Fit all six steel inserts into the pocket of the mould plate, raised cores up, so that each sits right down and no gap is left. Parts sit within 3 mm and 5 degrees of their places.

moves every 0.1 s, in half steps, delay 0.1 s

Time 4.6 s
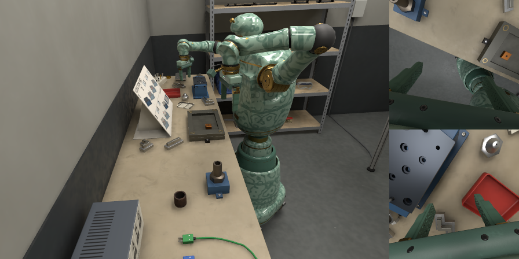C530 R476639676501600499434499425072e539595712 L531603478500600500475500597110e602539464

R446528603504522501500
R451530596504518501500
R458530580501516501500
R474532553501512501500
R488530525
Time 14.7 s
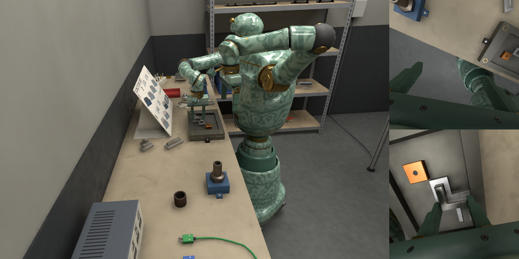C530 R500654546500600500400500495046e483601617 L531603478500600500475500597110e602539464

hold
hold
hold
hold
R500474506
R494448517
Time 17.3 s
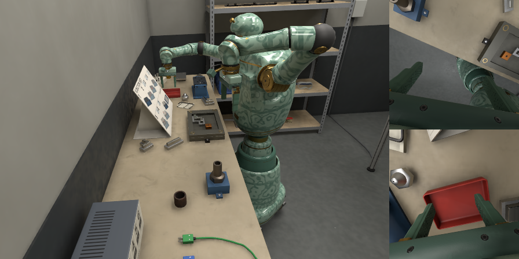C530 R445646656501600499400501498073e507592695 L531603478500600500475500597110e602539464

R392502558
R392502555501502501500
R403504550
R416508543
R443518528
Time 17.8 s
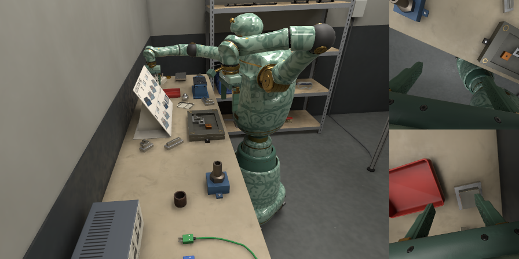C530 R419647670501600499400501498073e491591676 L531603478500600500475500597110e602539464

R470524515
R487518507
hold
hold
R500500500
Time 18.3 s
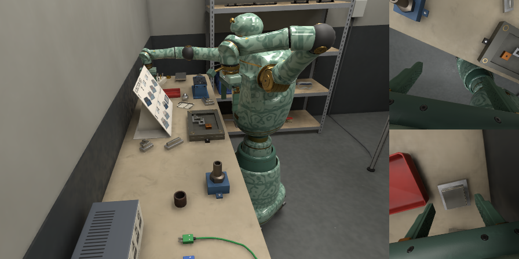C530 R415650672500600500400500498073e488593670 L531603478500600500475500597110e602539464

hold
R500512503
R500526506
R500534506501500501500
R500534503
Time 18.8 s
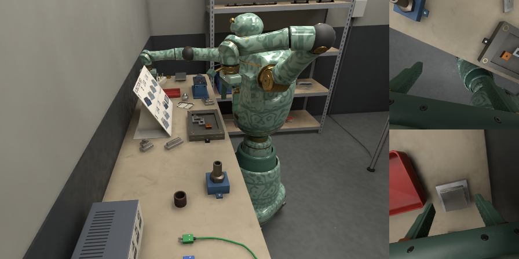C530 R415655672500600500400500498073e488596669 L531603478500600500475500597110e602539464

R500526503
R501516501
R500506500
hold
hold
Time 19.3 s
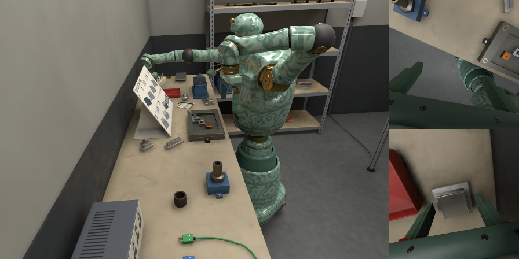C530 R415659673500600500400500498073e488598669 L531603478500600500475500597110e602539464

R500500500500500500460
R500500500500502500460
R501498499500500500460
R501498501500500500490
R501498501500500500490
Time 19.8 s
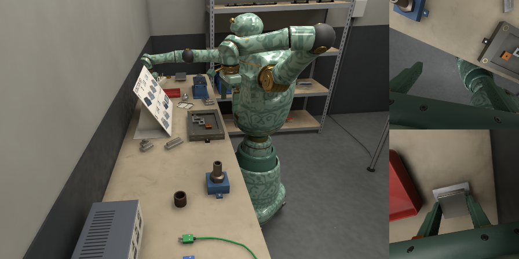C530 R415660673500600500400500499045e487598668 L531603478500600500475500597110e602539464

R501498501500500500490
hold
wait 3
R503468500500496500500 L505510517500500500460e497508491
R507436496500492500500 L507524535500500500460e490516484
R523408480499484501500 L490546544500500500460e462508487
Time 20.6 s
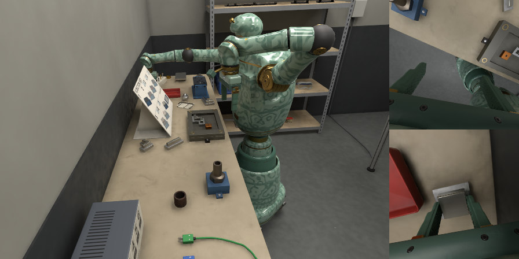C530 R415654673500600500400500496045e488595671 L531606482500600500475500597070e601541462

R546396464500476500500 L464562543500500500470e428498492
R570416446500472500500 L432556527e403506489
R587450432500470500500 L405542509e391520486
R599474423499468499500 L391536497501492501500e390532487
R600488419499468499500 L391532494501482504500e397540492
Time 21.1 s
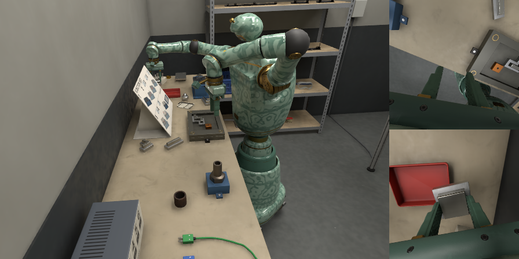C530 R434638658499600501405500470045e501587688 L511619488501600499472501596040e575544460

R600496416499468499500 L393536499501472504500e398546499
R594496414499466499500 L397542509500466503500e398550507
R590496409499464499500 L399550520500464503500e401554516
R585496404499464499500 L403556530500464503500e404562521
R579498401499464499500 L412562538500466503500e413568523
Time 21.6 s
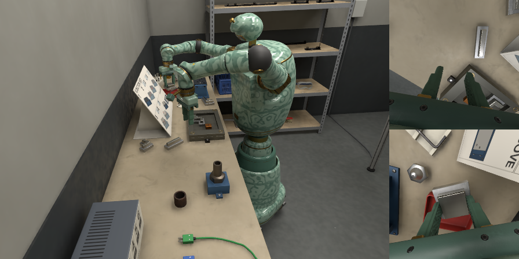C530 R458639634499600501419500442045e503588691 L484632491501600499445501584040e548557463

R575498396499464499500 L422566543501470504500e422576523
R571498395500464500500 L437566539501480504500
R564496402500466500500 L459556526e459596501
R542494437500478500500 L480532511e483572491
R516492476 L496510499500498503500
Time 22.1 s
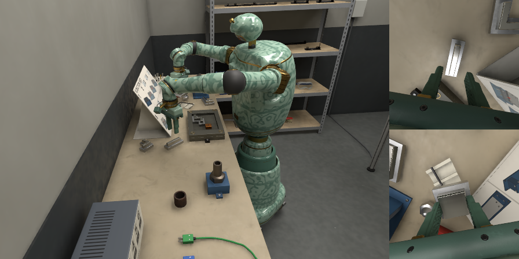C530 R474640610500600501439501421045e494587680 L470647498501600500433500574040e533578467

R506492497497498500500
hold
hold
hold
R501494499
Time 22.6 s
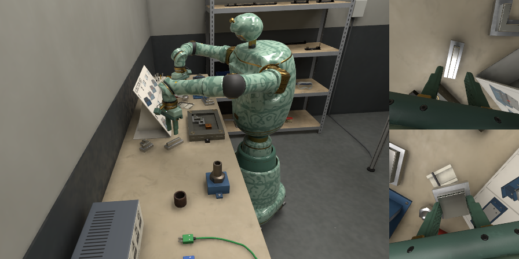C530 R475640609500600500439500421045e494587680 L470647498500600500432500574040e533579466

R501494499
L503496500
L504498499
R501494499
hold
hold
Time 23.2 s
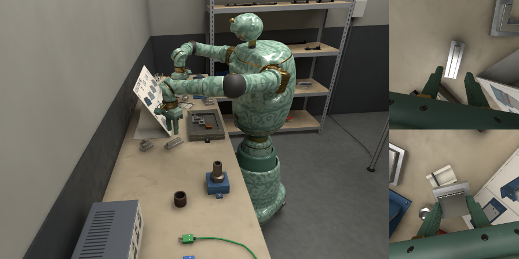C530 R475639609500600500439500421045e494587679 L470647498500600500432500574040e533578466

R514496480500496500500
R530496457500488500500
R546496430501480501500
R556496412500476500500
R561498402500472500500
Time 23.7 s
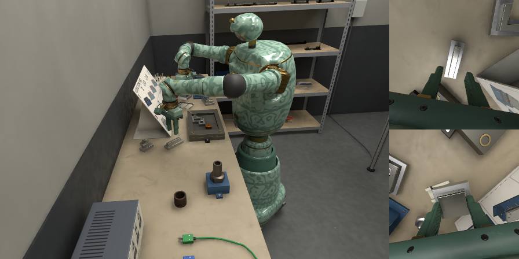C530 R483640595500600501450500413045e487587667 L470647498500600500432500574040e533578466

R562498403500468500500
R562498403499466499500
R564496402499466499500e480506388
R562496400500468500500
R562498400500468500500
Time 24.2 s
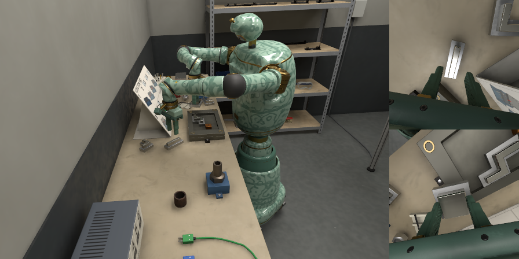C530 R499641571500600501476501403045e481587644 L470647498500600500432500574040e533578466

R562498400497468500500
R561500405497470500500
R553508417500476500500
R543516433500480500500
R525520462497488500500
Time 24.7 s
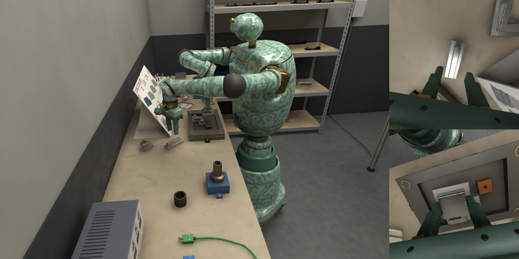C530 R515644544500600501504501400045e485588610 L470647498500600500432500574040e533578466

R509522486
R501512499500498500500
R501500501
hold
hold
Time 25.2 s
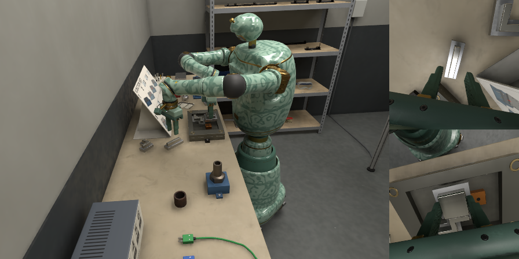C530 R516648542500600500506500400045e485590608 L470647498500600500432500574040e533578466

hold
hold
R500496503
hold
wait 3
R501498499500502500500
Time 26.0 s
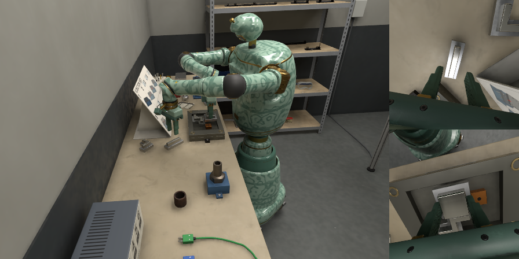C530 R516648543500600500506500400045e485590609 L470647498500600500432500574040e533578466

R500502497e499514501
R500504500e500514500
R501504501e500508500
R503504500e500504500
R503506500e500504500 L501498501
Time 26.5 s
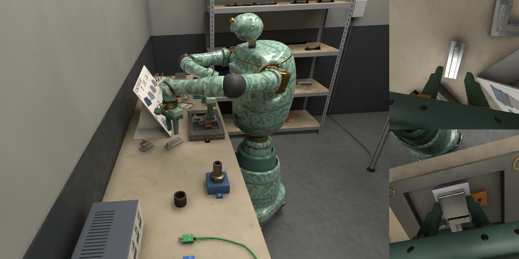C530 R516650542500600500505500400045e485593608 L470647498500600500432500574040e533578466

R500506500e500504500
R501506501e500504500
R501504499e500504500
R501504499e500504500
R503506500e500504500
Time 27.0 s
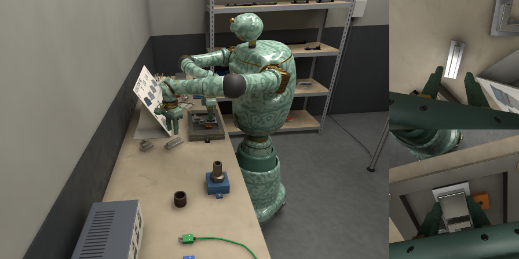C530 R516653542500600500505500400045e485594608 L470647498500600500432500574040e533578466

R501508501500500500510e500502500
hold
hold
hold
hold
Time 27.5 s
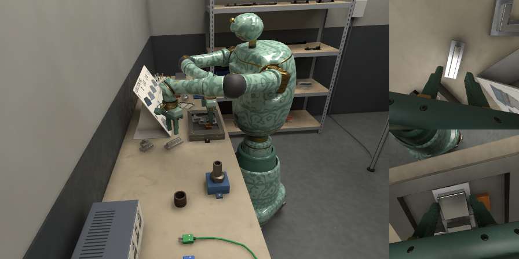C530 R516654542500600500505500400055e485595608 L470647498500600500432500574040e533578466

hold
R500468503500504500500 L511476494
R498438510500508500517 L526450486
R491424539500516500500 L547428471e547466465
R481426575500524500500 L566420458
R472448600500528500500 L578428449
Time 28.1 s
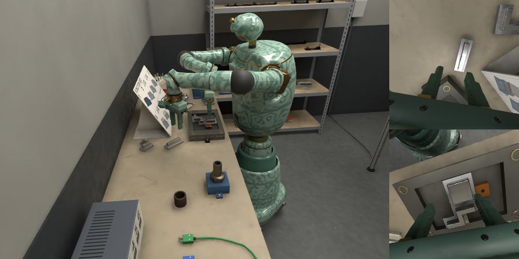C530 R514642548500600500496500400072e484589612 L477635494499600500432499574040e539573462

R469474614500530500500 L587440443
R464490621500532500500e491508629 L594454436e598492449
R464496621503532500500e503512632 L596464432e600510453
R466500623503534500500 L597468431e602518459
R467500621503534500500 L596470432e599524467
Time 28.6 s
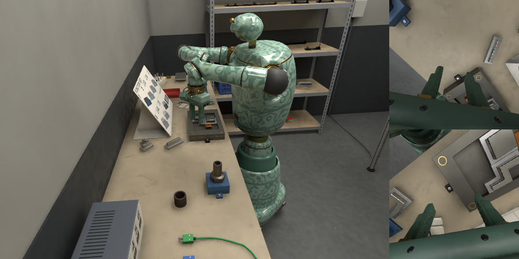C530 R503636582500600499465499406072e482587652 L504621476498600500432499574040e570570447

R466498623501536499500 L588474439
R466498623501538499500 L574478447
R466500623503536500500 L553484462
R466500623503536500500 L534490475
R467498621501538499500 L516496487
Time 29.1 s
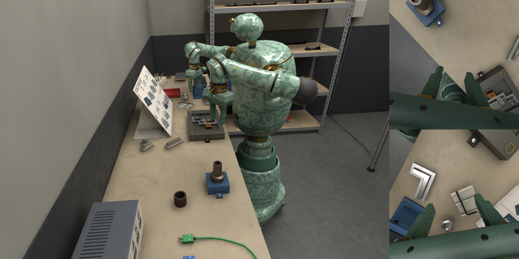C530 R494636615500600499436499424072e500589688 L521616464499600501432499574040e588577443

R469498623501540499500 L506498494
R477500623503538500500
R486500626503538500500
R497498626503540500500
R504498625503538500500
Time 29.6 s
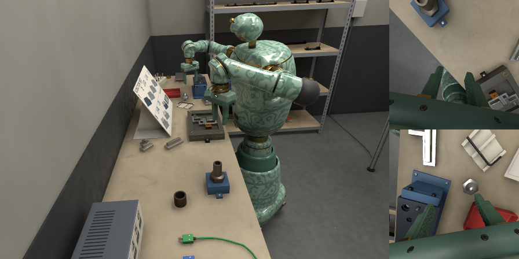C530 R488635649500600499412500452072e529592708 L521615463500600500432500574040e589577443

R513500625503538500500
R520500626503538500500
R522498626501538499500e602512515
R524498625501538499500e590510507
R522500623503538500500e576506501
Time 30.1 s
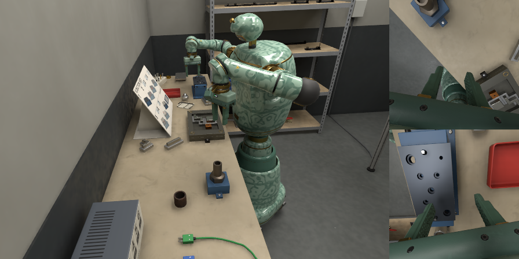C530 R493635682500600499401500485072e557595714 L522615463500600500432500574040e589577443

R524500625503536500500e571500498
R525500626501536499500e558496497
R524500625501534499500e542494495
R522500626503534500500e527492496
R522500626503532500500e517492497
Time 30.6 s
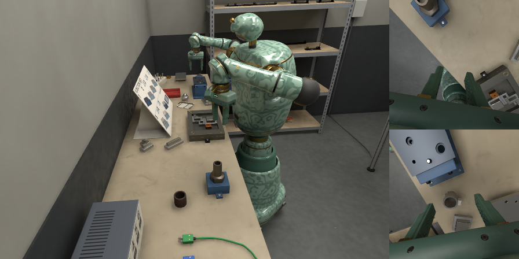C530 R499635716500600499402500518072e571594713 L521616463500600500432500574040e589577443

R525510626503532500500e510494499
R524528619503530500500e500502500
R517552595501528499500e494516500
R512568567501524499500e490524501
R507564535503516500500e497524500
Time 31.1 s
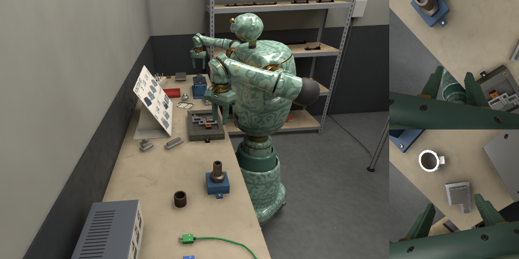C530 R504644743500600498410501543072e570597713 L521615463500600500432500574040e589577443

R503548514503508500500e501518499
R501526504e501510499
Re501508499
hold
hold
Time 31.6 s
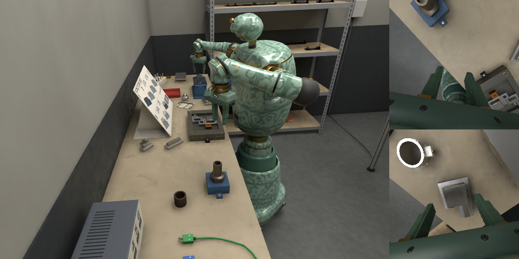C530 R505651745500600499411500546072e570600713 L521615463500600500432500574040e589577443

R503502506
R503506511503502500500
R503514511
R501522510
R501526504
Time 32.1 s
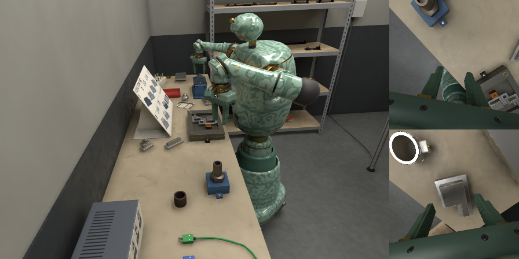C530 R505654747500600500412500547072e570600713 L521615463500600500432500574040e589577443

R501528501
R500522500
R500512500
R500504500
hold
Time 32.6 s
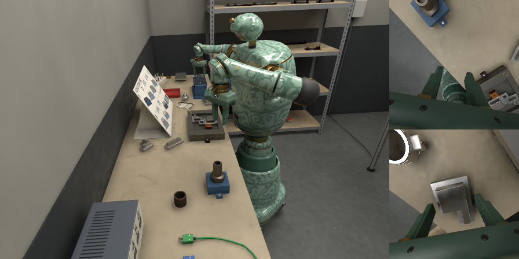C530 R505659747500600501412500547072e570602713 L521615463500600500432500574040e589577443

hold
R501500501500500500460
R501500501500500500460
R500500500500500500460
R501500499500500500490
R501500499500500500490
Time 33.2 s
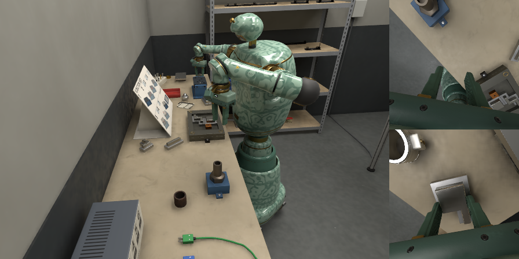C530 R505659747500600501412500547046e570602713 L521615463500600500432500574040e589577443

R501500499500500500490
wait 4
R500468497
R496436493500498500500e497480503
R483408474500494503500e493470504
R471396450500494503500e487466504
R457414424501494501500e479476504
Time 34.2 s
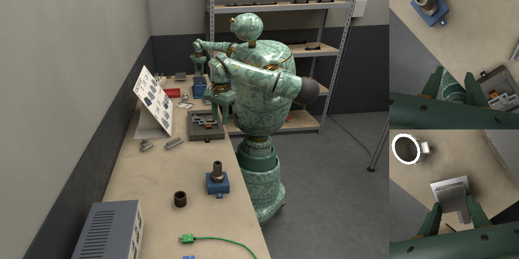C530 R504649745500600500411500545046e570598713 L521615463500600500432500574040e589577443

R445448406500492500500
R438474396499492501500
R435486393499492501500
R436490392499492501500e442506501
R438492390499492501500
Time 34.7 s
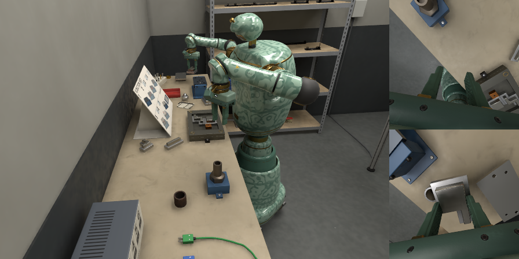C530 R487637718501600500408500539046e557595714 L521615463500600500432500574040e589577443

R439492392499492501500
R442490389500492503500
R452490385500492503500
R462492381499490501500
R476492378499490501500
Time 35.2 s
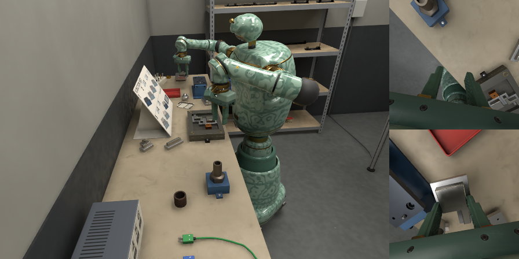C530 R472637688500600500405500532046e538594712 L521615463500600500432500574040e589577443

R490492378499492501500
R507490376499492501500
R519490376500490500500e441488477
R526492377499490501500e440482472
R527492379499492501500
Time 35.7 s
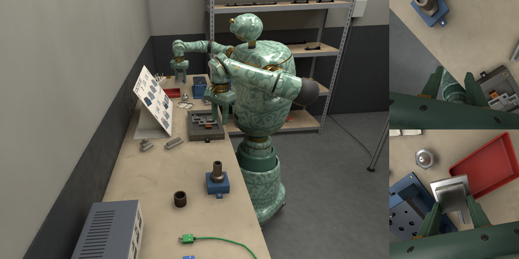C530 R472637655501600500403501524046e522591705 L521615463500600500432500574040e589577443

R528492380499492501500
R528490380499490501500
R528492380499490501500
R528492377499490501500
R527492379499492501500
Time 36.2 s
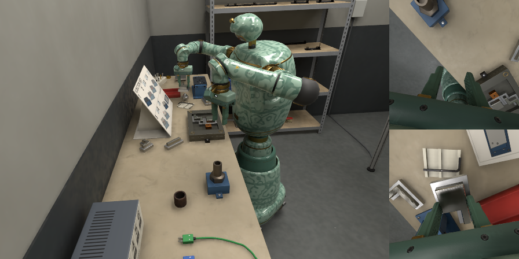C530 R479637626500600500401500516046e505589693 L521615463500600500432500574040e589577443

R527492379499492501500
R527492379499492501500
R527492379499490501500
R527490379499490501500
R528490377499492501500
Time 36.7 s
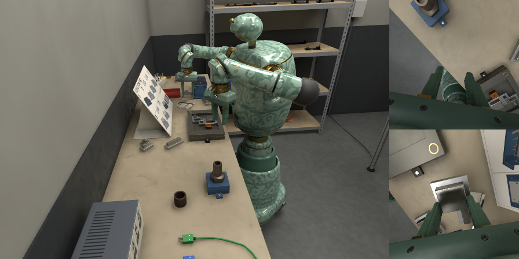C530 R487637589500600501400500507046e484589658 L521615463500600500432500574040e589577443

R528492377497492500500
R528492377496492501500
R527492379497492503500
R527492376499492501500
R527492376499494501500e520502377
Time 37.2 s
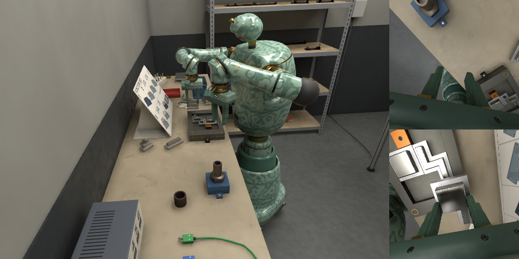C530 R494638557500600501400500500046e481587625 L521615463500600500432500574040e589577443

R527496379497494503500e528506383
R524510393496494501500e532508401
R521522413497494500500
R513528448
R506528477497498503500
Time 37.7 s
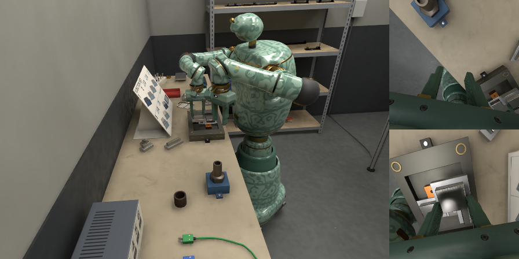C530 R500641531501600501400501495046e488590602 L521616463500600500432500574040e589576443

R500514494
hold
R501492501
hold
R501494501
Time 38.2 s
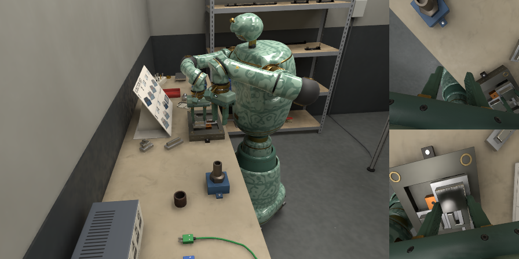C530 R501646528500600500400500494046e489593600 L521616463500600500432500574040e589577443

R503496503
R503498506500502500500
R503500506
R503504503
R501504501
